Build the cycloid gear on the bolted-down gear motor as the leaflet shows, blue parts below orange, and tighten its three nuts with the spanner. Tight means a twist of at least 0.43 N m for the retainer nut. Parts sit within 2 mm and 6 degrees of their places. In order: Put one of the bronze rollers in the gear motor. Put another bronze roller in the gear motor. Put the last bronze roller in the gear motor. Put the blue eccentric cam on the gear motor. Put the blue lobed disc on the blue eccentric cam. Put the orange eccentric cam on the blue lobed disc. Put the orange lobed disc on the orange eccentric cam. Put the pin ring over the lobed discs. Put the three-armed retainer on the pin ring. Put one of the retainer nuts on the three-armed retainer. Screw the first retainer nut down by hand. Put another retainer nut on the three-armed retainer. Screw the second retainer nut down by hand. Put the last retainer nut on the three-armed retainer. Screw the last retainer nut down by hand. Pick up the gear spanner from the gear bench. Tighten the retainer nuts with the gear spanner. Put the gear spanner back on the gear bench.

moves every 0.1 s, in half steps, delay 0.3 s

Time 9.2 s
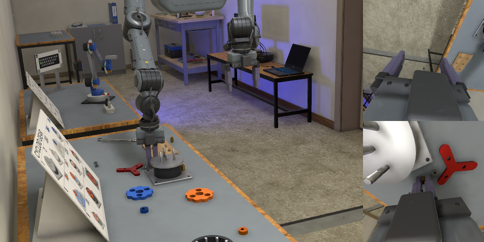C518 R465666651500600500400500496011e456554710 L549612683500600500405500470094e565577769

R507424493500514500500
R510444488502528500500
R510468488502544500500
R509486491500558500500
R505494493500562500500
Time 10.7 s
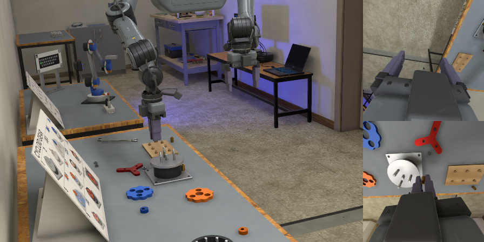C518 R470641644500600500460500592011e444544706 L549612682500600500405500470094e565577769

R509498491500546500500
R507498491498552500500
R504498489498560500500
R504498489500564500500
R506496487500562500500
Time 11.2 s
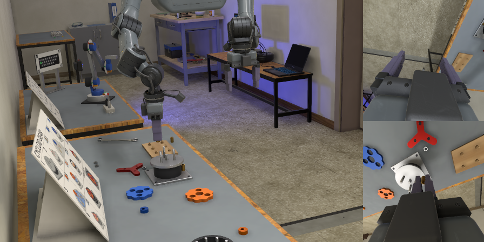C518 R472641642500600500503500600011e447555711 L549612682500600500405500470094e565577769

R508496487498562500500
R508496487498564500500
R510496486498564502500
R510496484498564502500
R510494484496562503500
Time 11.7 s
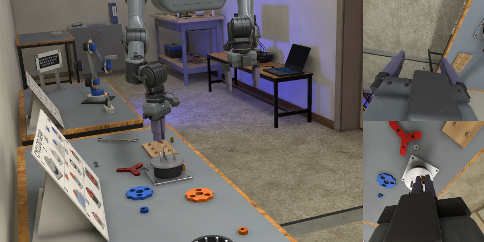C518 R473640640501600501559498580011e453568721 L549612682500600500405500470094e565577769

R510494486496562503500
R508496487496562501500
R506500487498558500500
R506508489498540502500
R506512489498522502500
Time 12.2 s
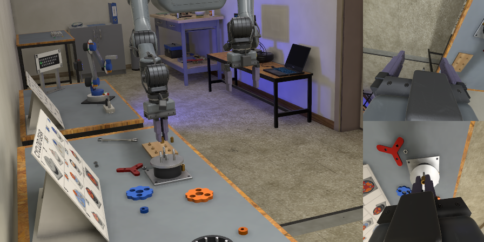C518 R476640637501600501595499532011e461571725 L549612683500600500405500470094e565577769

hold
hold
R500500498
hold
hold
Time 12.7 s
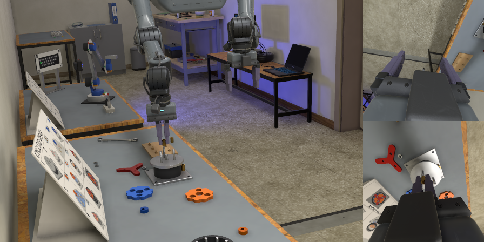C518 R477642635501600500600499505011e466568722 L549612682500600500405500470094e565577769

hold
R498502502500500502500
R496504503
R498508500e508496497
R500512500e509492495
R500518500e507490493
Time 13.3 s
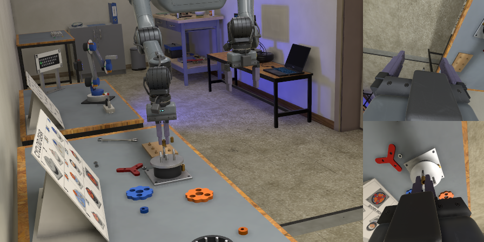C518 R477642635500600500600500505011e466568722 L549612682500600500405500470094e565577769

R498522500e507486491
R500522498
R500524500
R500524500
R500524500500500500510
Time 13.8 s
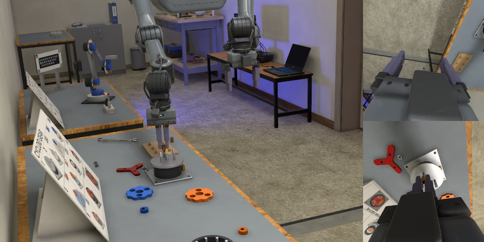C518 R476646635500600500600500505011e467566720 L549612682500600500405500470094e565577769

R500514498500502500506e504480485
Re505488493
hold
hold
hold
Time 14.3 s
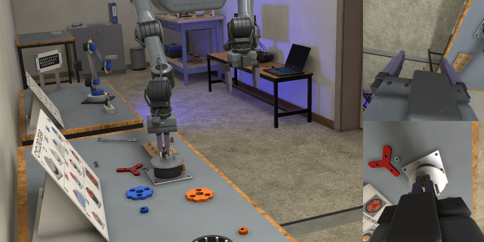C518 R476652635500600500600500505011e468561716 L549612682500600500405500470094e565577769

hold
hold
R500478500e510508511
R500456500e516516516
R502446502e518510512
R500448502e513504508
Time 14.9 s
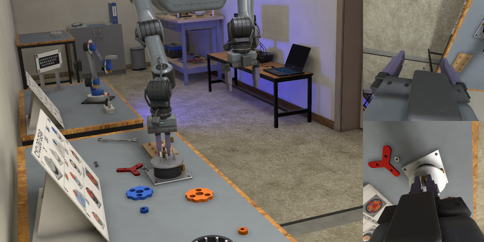C518 R476652635499600500600500505017e468560716 L549612682500600500405500470094e565577769

R500468500e505500503
R500490500e500500502
Re500498500
hold
hold
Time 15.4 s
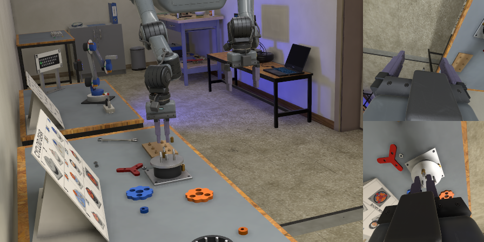C518 R477640635500600500600500504017e471563719 L549612682500600500405500470094e565577769

B499498504
B498494511
B496490519
B495486526
B494482534
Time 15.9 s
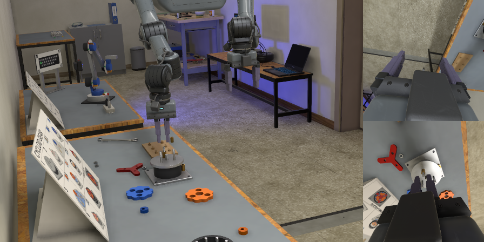C518 R477640635500600500600500505017e471563719 L549612683500600500405500469094e565577769

B492479541
B491476547
B490472553
B490469559
B489466564
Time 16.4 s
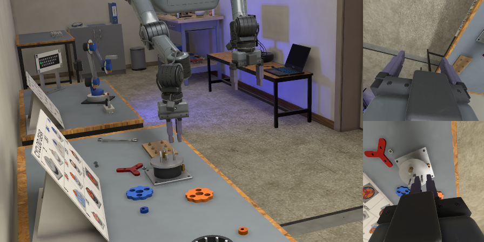C518 R488640632499600500599501516017e473563715 L555612688500600500409500459094e560577776

B488464568
B487462572
B487460575
B487458578
B487457580
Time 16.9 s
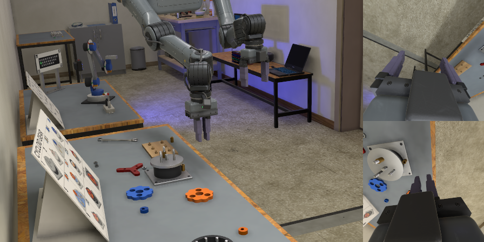C518 R512640632499600500592501539017e478563709 L563612701500600500421500439094e548577788

B487457581
B487457581
B486458580
B486459579
B487459577
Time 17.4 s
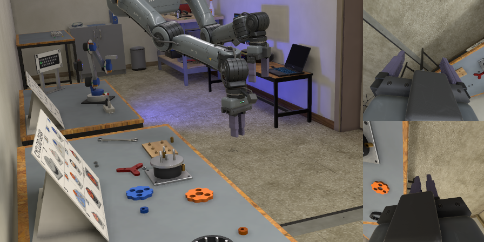C518 R541640639499600500576501565017e486563702 L570612721500600500443500418094e529577799

B488460575
B488462571
B488465568
B489467563
B490470557
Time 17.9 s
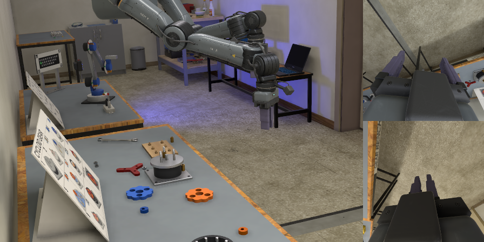C518 R567640655499600500553501585017e496563698 L570612741500600500471500404094e508577803

B491473551
B491476545
B492480539
B494484532
B496487525
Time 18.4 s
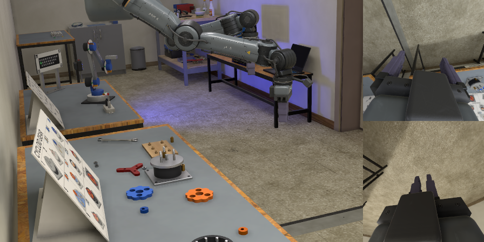C518 R584640672499600499532501595017e504563697 L566612756500600500494500400094e491577803

B497491517
B498495509
hold
hold
hold
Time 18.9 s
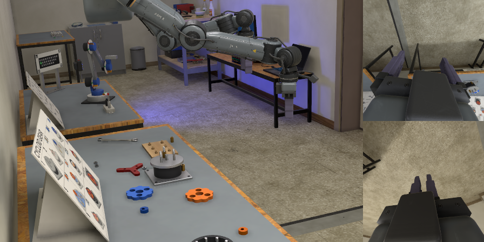C518 R590640681500600499521501598017e508563698 L563612763500600500505500400094e483577801

hold
R472504486498494502500
R443508472497486505500
R422516463495482509500
R413514458495478509500
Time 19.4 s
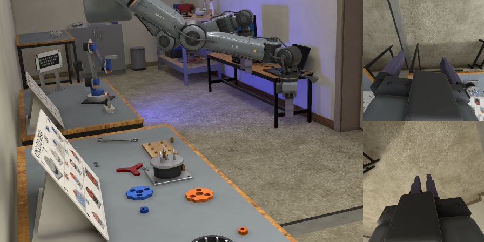C518 R590640682500600500521501598017e508563698 L562612764500600500506500400094e483577801

R409514459497478510500
R407516459497478510500
R409514457496478511500
R407514455496478511500
R409514455498478512500
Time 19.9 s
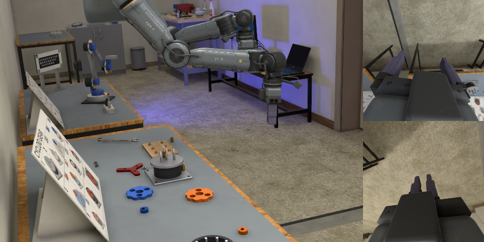C518 R570643672493600495503505600017e490579690 L562612764500600500506500400094e483577801

R409514457498478512500
R411514458497478510500e418518465
R409514457500478512500e417514472
R407514455500478512500e423510471
R409514457500478512500e425504472
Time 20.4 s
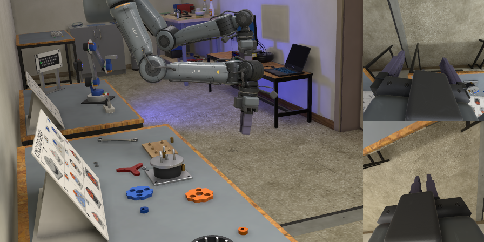C518 R544647660485598490481507598017e468588677 L562612764500600500506500400094e483577801

R411514458500480512500
R411514458500480512500
R413512458500480512500
R422512463499482510500
R443518472499488508500
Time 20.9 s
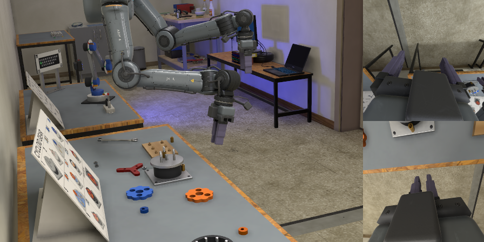C518 R519651648477596485460505592017e446590670 L562612764500600500506500400094e483577800

R465522483501492506500
R485516492
hold
hold
hold
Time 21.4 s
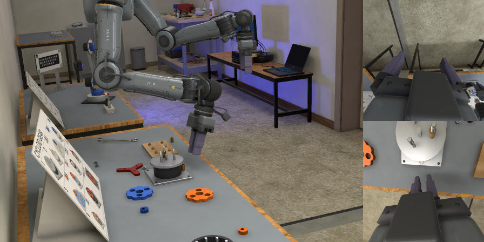C518 R500655639472594482447500585017e433590668 L562612764500600500506500400094e483577801

R495508493500514500504
R488518484500530500500
R485522482500534500500
R483522482500530500500
R480524487500518500500
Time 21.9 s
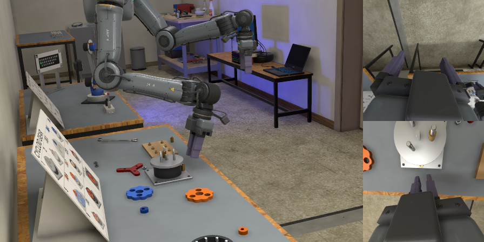C518 R499657638470594484453500588017e433590669 L562612764500600500506500400094e483577801

R476526489
R483518494
R493508497
hold
hold
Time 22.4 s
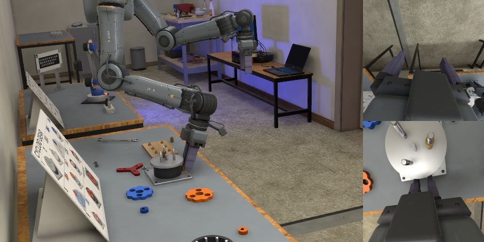C518 R493664634467594490470500595021e435592674 L562612764500600500506500400094e483577801

R500500500498500500478
hold
hold
hold
hold
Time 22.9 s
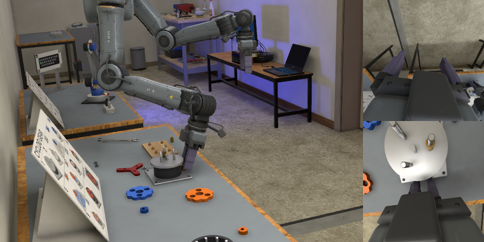C518 R493664634467594489470501595021e435592674 L562612764500600500506500400094e483577801

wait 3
R513486504
R525472508
R536460511
R538460513
R525474508
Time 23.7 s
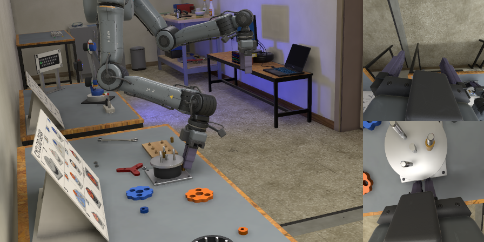C518 R494663634467594489470501595011e435591673 L562612764500600500506500400094e483577801

hold
hold
hold
R500482500
R498464498500498500500
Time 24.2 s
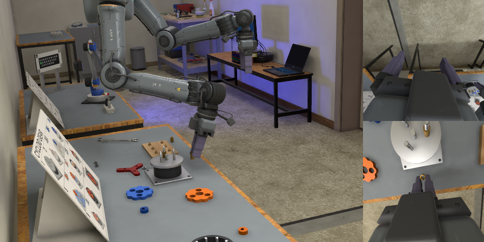C518 R501656636467594489470501595011e438590668 L562612764500600500506500400094e483577801

R487452492502492500500
R476452489502484500500
R465460483500468500500
R459470480500452500500
R452476477500448500500
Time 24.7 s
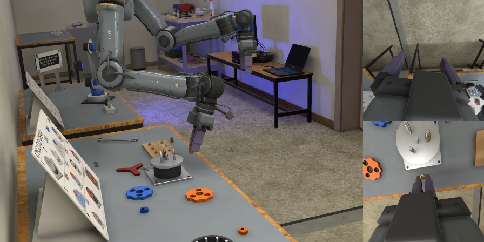C518 R500649636468594488467501594011e435588665 L562612764500600500506500400094e483577801

R452482477500452502500
R467496483498466502500
R482510490498482500500
R493512497500492500500
hold
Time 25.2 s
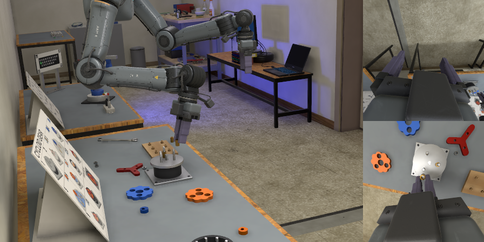C518 R489640630475594477432500573011e418584663 L562612764500600500506500400094e483577800

R500500500
hold
hold
R500502500
R500504500
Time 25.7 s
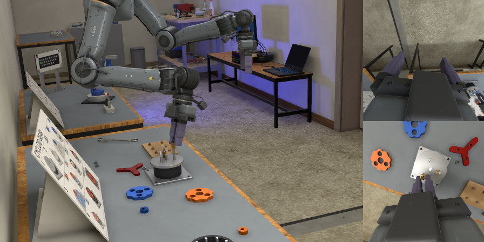C518 R486642629477594474426500567011e415584665 L562612764500600500506500400094e483577801

R500508500
R500512500
R500518500
R500522500
R500524502
R500524500498500500500
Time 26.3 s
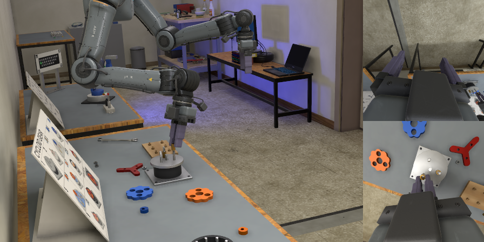C518 R486644629477594474426500567011e415585666 L562612764500600500506500400094e483577801

R500526500
R500524500500500500510
R500514500500500500506
R500502500500500500500
hold
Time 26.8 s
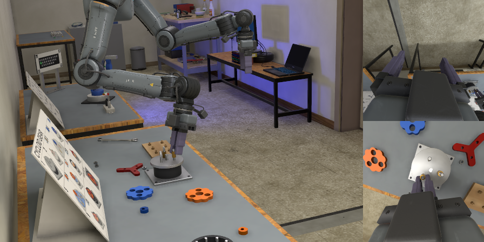C518 R486651629477594474426501567011e416586669 L562612764500600500506500400094e483577801

R500500500
hold
hold
hold
R500474502
R499448508
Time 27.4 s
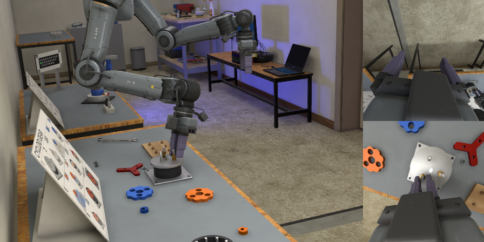C518 R486652629477594474426500567017e417587670 L562612764500600500506500400094e483577801

R497442535503502495500
R495452565505506493507e469486492
R493474592507510493500
R495494602509510491500
R495502606508510489500
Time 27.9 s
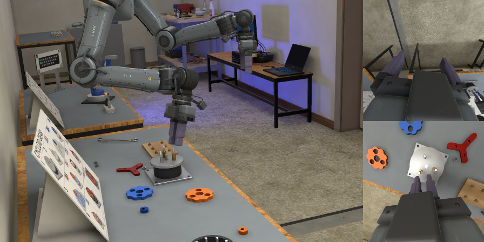C518 R486642635479595475427501568017e413584666 L562612764500600500506500400094e483577800

R494502608509510491500
R494500608509510491500
R495500606509510491500
R495502608509510491500
R495502608511508490500
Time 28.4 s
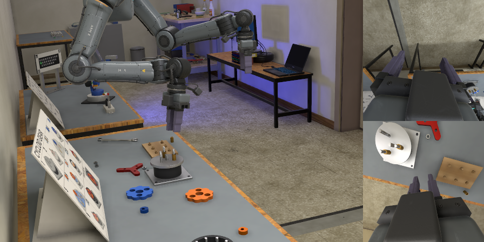C518 R484640663486598484434502575024e406582667 L562612764500600500506500400094e483577801

R495500606511508490500
R495502608511510490500
R495508606510512488500
R496520600510512488500
R497548575509506493500
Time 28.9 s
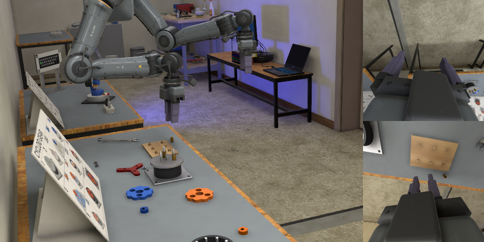C518 R483640693494600493441502581024e406581665 L562612764500600500506500400094e483577801

R499570549
R498570525
R501554506500500500500
R500530500
hold
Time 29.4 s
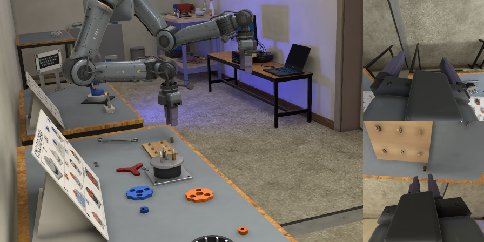C518 R482652714500600500446500584024e406584673 L562612764500600500506500400094e483577801

R500500498
hold
hold
hold
R496516499
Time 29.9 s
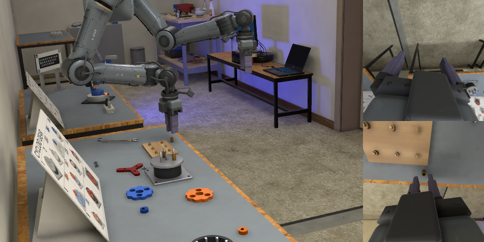C518 R482658714500600500446500584024e403585683 L562612764500600500506500400094e483577801

R494534499
R492540501
R498534500
R500520500
hold
R500502498
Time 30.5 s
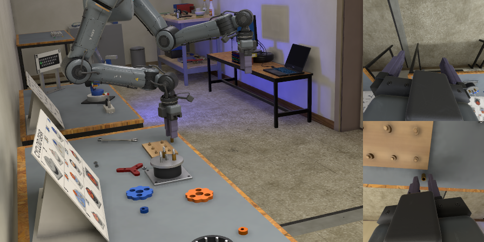C518 R481664714499600500446500584024e400584690 L562612764500600500506500400094e483577801

R500500498500500500475
R500500500
hold
hold
hold
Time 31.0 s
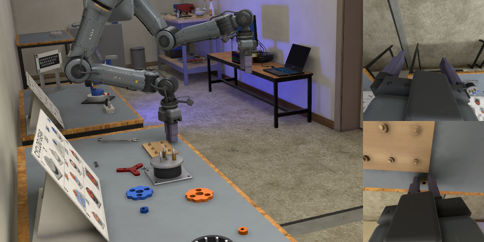C518 R481666714500600500446500584024e400584693 L562612764500600500506500400094e483577801

hold
hold
hold
R500478500
R500452500
R501430496
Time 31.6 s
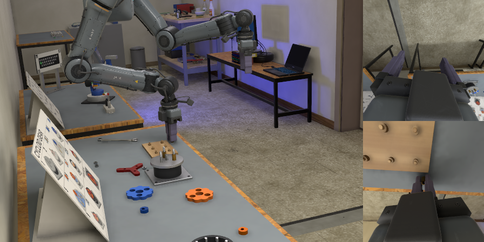C518 R481667714500600500446500584011e400584693 L562612764500600500506500400094e483577801

R501418490
R499420468500498500500e509482420
R496432442500496500500e475476467
R492458420502494502500e448480530
R494482406500492500500e441490583
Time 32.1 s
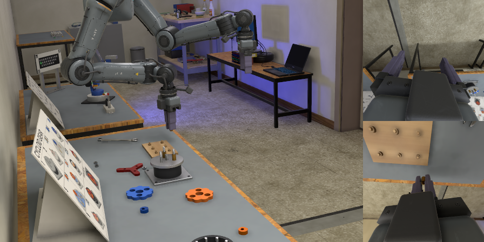C518 R481652713500600500446500584011e405584675 L562612764500600500506500400094e483577801

R495494398498490500500
R492498392498490500500
R492498392498492500500
R491498394498492500500
R492498392496490501500
